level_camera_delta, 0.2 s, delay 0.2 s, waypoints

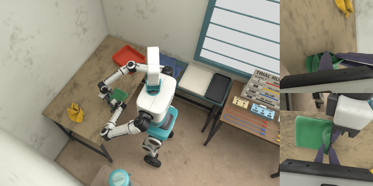R -373 1735 990, 3 100 6, -55 7 -83, 18. L -362 1776 954, -56 71 44, -55 -71 44, 0. Base. Camera 2596, -4 85 52, 100 4 0

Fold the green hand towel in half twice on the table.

R500501500500499500499 L494503493500500500500 B500500500
